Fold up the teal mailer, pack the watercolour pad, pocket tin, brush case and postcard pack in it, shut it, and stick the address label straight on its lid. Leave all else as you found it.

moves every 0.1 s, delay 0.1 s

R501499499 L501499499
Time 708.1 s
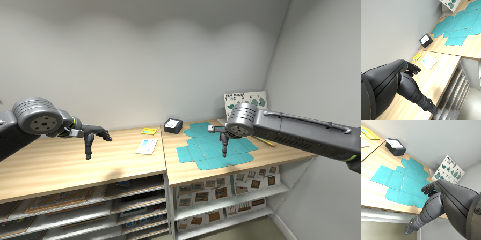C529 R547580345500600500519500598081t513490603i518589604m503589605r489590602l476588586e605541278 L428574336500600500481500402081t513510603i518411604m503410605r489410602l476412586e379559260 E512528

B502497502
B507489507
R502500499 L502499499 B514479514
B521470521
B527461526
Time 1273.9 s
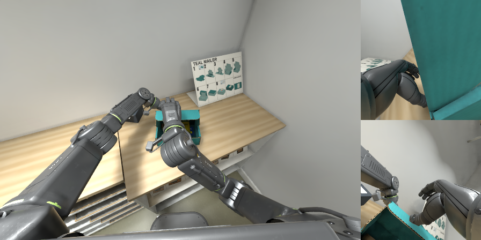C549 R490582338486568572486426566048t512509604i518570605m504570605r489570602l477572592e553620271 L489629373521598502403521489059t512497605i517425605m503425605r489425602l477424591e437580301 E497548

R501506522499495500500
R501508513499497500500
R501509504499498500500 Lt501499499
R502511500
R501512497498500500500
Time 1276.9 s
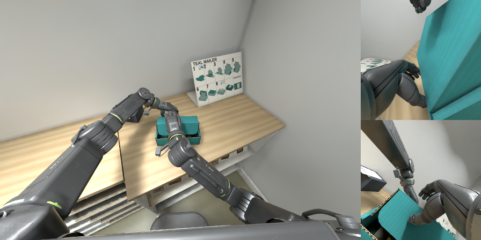C548 R490606342484571568483430569049t513508605i518570605m504570605r489570602l477572592e561624262 L489629373521598502403521489058t512495604i518425605m503425605r489425602l477424591e437579302 E497548

R500503500t500506499
R501506499500500500500 Lt504502501
R501510498
R500512497499500500500
R500512497t499502500
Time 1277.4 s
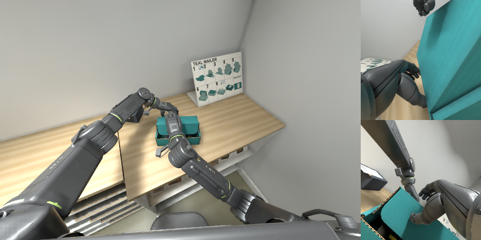C548 R490609342484572567483431570046t513512604i518570605m504570605r489570602l477572592e562624261 L489629373521598502403521489060t512497605i518425605m503425605r489425602l477424591e437579302 E497548

R500512497499500500500t499501500e504500499 Lt504500500
R500512497498500499500
R500513498497500499500t500500501 Lt504499500
R501512496496500499500
R501510493495500499500t500500501
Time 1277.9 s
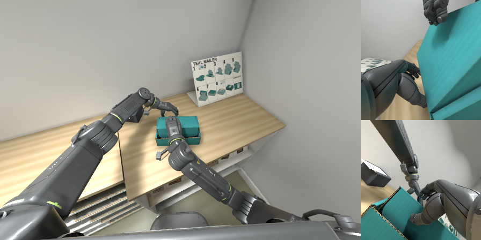C549 R490613340484574565483433572048t513509605i518570605m504570605r489570602l477572592e563624260 L489629373521598502403521489059t512497605i518425605m503425605r489425602l477424591e437579302 E497548

R502508491494500498500
R502507490493500498500
R503507489492500498500
R503506488492500498500t499500499
R502506489493500498500t500499499
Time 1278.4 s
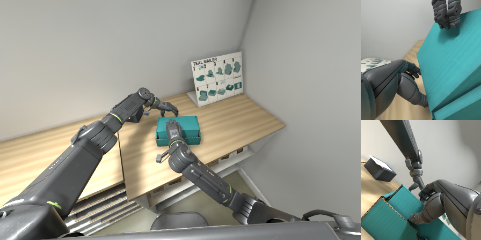C549 R491617336486581557481441578047t513510605i518570605m504570605r489570602l477572592e563625258 L489629373521598502403521489059t515497605i518425605m503425605r489425602l477424591e437579301 E497548

R502508492 Lt501499500
R501510494497500499500 Lt500499500
R501511495
R501511495498500500500i500498500 Lt499499499
R501510496
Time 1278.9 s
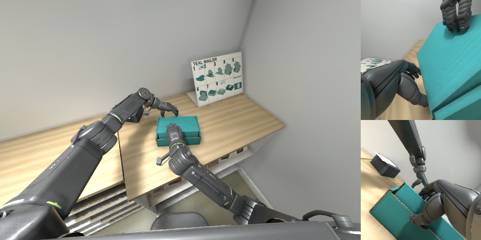C549 R492621334487584553480445581049t513509604i518571605m504571605r489570602l477572592e563625256 L489629373521598502403521489058t514496604i518425605m503425605r489425602l477424591e437580301 E497548

R501509497m500498500
R501508497i500497500 Lt499501500
R500508497
R500508497 Lt499501501
R500507498m500497500
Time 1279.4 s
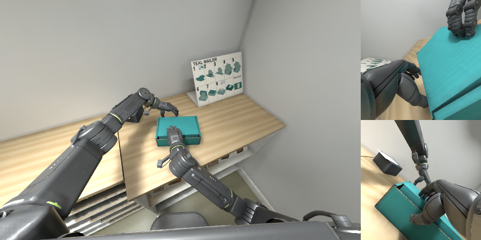C549 R492624333487584553480446582049t513509604i518570605m503571605r489570602l477572592e564626254 L489629373521598502403521489059t513496604i518425605m503425605r489425602l477424591e437580301 E497548

hold
Ri499498501
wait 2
Ri500499500
R501501499 L500495500t500497500i500503500m500503500r500503500l500503501
R501503499 L499488502t500493500i499505500m500502500
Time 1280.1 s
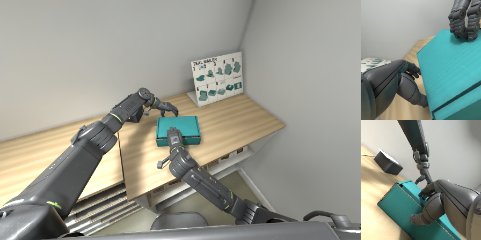C549 R492625333487584553480446582047t513509604i517569606m503570605r489570602l477572592e564626254 L489629373521598502403521489059t513496605i518425605m503425605r489425602l477424591e437579302 E497548

R501505499i500500499 L495479502501499499500t500499500i500502500r500502500
R500505498m499498499 L490470501501496497500t500497500i500503500m500502500r500501500
R500505498 L483465499502493494500t499501500i500499500
R500505498i500501500 L477464495502490491500m500501500
R501505498 L473465492502487490500i500499500
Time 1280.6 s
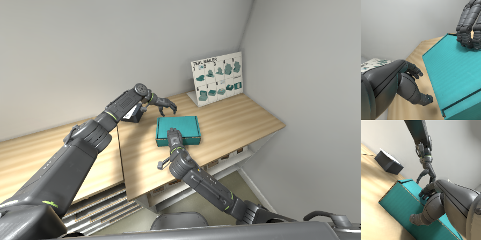C549 R492627333487584553480446582047t513509604i517569605m503569605r489570602l477572592e564626253 L484618373525597505405526483052t513493605i518429605m503428605r489427602l477427592e428578299 E497548

Rm500499500 L472466490502486488500
L472472488503485489500
L471481485504485489500e455508469
Rm501497500 L471488482504484491500
Rm501496501 L471494480505484491500
